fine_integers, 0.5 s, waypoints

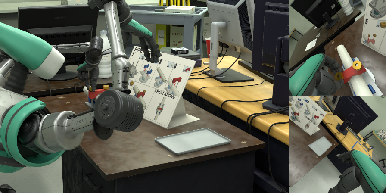R 429 -285 385, 0 0 -100, 100 0 0, 96, tips 15 -12 123, 21 106 124, 4 106 125, -13 107 122, -28 104 102. L 639 264 144, 1 0 -100, -22 -98 0, 18, tips 15 -30 124, 24 -62 125, 6 -63 125, -10 -41 57, -22 -41 52. Base. Camera -452 -1378 700, 62 73 -29, 77 -64 0
42908,-28515,38486,22211,22212,-26,9600,1494,-1194,12309,2112,10563,12425,394,10617,12531,-1255,10667,12163,-2816,10435,10224,63856,26419,14407,31206,-3498,121,1783,1493,-2981,12380,2361,-6248,12542,560,-6280,12510,-1015,-4121,5674,-2163,-4091,5156,0,0,0

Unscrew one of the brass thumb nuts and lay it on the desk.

42928,-28564,38468,22215,22218,-4,9600,1493,-1192,12310,2112,10562,12425,393,10616,12531,-1256,10666,12164,-2816,10434,10224,63866,26391,14451,30656,-6658,1,2669,1434,-2432,12387,2393,-6836,12560,564,-6900,12552,-907,-4016,5827,-2093,-4023,5219,6,-4,0
